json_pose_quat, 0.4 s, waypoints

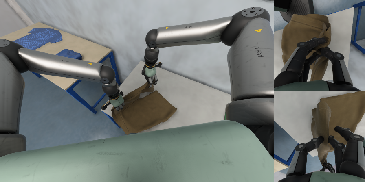R 533 -151 1030, 0 -1 -100, -90 -44 0, 0, tips 0 4 137, 23 49 147, 0 17 150, -23 49 147. L 388 79 967, 0 -1 -100, 84 54 0, 0, tips 0 3 143, 23 7 140, 0 -13 149, -23 9 142. Base. Head -8 58. Camera 124 -10 1565, 52 -7 -85, -14 -99 0
{"right": {"position": [0.533, -0.151, 1.030], "rotation": [0.004, 0.849, -0.529, 0.004], "gripper": 0.000, "thumb": [0.000, 0.004, 0.137], "index": [0.023, 0.049, 0.147], "middle": [0.000, 0.017, 0.150], "ring": [-0.023, 0.049, 0.147]}, "left": {"position": [0.388, 0.079, 0.967], "rotation": [0.002, 0.479, 0.878, -0.002], "gripper": 0.000, "thumb": [0.000, 0.003, 0.143], "index": [0.023, 0.007, 0.140], "middle": [0.000, -0.013, 0.149], "ring": [-0.023, 0.009, 0.142]}, "base": [0.000, 0.000, 0.000], "head": [-0.141, 1.012]}

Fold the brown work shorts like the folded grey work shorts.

{"right": {"position": [0.564, -0.144, 1.030], "rotation": [0.004, 0.851, -0.525, 0.004], "thumb": [0.000, 0.018, 0.127], "index": [0.023, 0.050, 0.147], "middle": [0.000, -0.012, 0.138], "ring": [-0.023, 0.050, 0.147]}, "left": {"position": [0.417, 0.084, 0.967], "rotation": [0.006, 0.475, 0.880, -0.001], "thumb": [0.000, -0.020, 0.127], "index": [0.023, 0.009, 0.139], "middle": [0.000, 0.011, 0.138], "ring": [-0.023, 0.015, 0.139]}, "base": [-0.028, -0.001, -0.006]}
